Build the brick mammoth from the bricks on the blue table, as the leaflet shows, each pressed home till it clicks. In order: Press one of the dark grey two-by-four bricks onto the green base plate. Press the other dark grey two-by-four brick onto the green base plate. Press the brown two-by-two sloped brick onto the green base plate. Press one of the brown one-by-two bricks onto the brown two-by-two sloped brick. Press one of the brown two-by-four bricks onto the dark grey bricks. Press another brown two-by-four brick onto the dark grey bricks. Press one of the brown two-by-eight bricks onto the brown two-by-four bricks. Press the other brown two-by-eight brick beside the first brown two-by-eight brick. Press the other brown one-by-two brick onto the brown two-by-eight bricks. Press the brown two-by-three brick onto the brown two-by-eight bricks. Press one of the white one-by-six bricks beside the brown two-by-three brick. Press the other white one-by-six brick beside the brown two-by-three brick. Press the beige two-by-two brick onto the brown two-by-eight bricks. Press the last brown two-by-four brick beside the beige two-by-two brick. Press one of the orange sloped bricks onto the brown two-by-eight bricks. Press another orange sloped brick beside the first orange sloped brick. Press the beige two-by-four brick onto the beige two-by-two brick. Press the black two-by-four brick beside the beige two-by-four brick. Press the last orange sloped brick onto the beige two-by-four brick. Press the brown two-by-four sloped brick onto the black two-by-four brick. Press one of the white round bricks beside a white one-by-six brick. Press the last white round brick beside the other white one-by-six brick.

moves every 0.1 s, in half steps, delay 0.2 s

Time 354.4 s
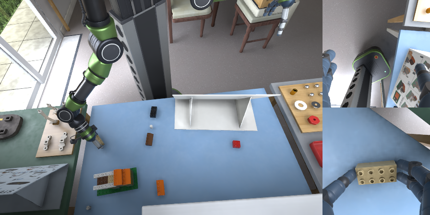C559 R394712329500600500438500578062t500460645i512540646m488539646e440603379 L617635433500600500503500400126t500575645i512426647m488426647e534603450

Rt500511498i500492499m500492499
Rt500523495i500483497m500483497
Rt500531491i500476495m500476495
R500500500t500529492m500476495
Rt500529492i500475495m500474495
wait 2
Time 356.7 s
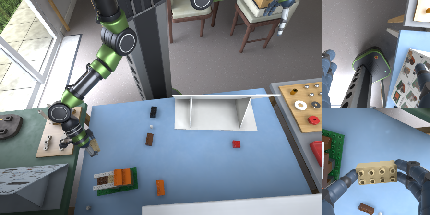C559 R404685311499600501452499588057t500464645i512538646m488538647e451603388 L617635433500600500503500400126t500575645i512426647m488426647e534603450

R564480392498532498500
R563490397498532500500
R555500411498528500500
R546510425498524500500
R535522444498518498500
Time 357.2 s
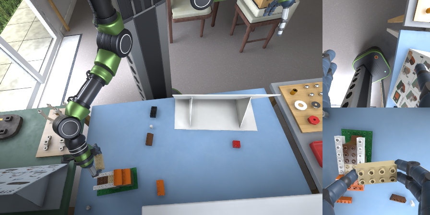C559 R417679291499600501471499596057t500464645i512538646m488538647e447603383 L617635433500600500503500400126t500575645i512426647m488426647e534603450

R526530461500514498500
R515534475
R507532488
R502528496
R500524500
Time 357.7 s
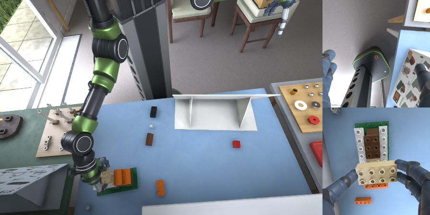C559 R424683280500600501483499599057t500464645i512538646m488538647e445603375 L617635433500600500503500400126t500575645i512426647m488426647e534603450

R498516502
hold
hold
hold
hold
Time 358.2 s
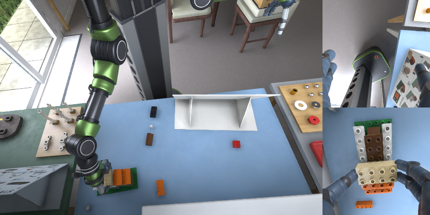C559 R424688279500600501484499599057t500464645i512538646m488538647e445603373 L617635433500600500503500400126t500575645i512426647m488426647e534603450

hold
R502500502500502500500
R504502500
R506504500
R504504500500502500500
R504504502
R502504502
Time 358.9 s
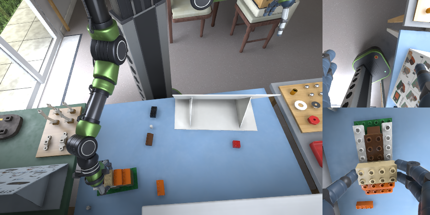C559 R425689279500600501485499599057t500464645i512538646m488538647e445603373 L617635433500600500503500400126t500575645i512426647m488426647e534603450

R502504502
R500504502
hold
R500504502
R500504502
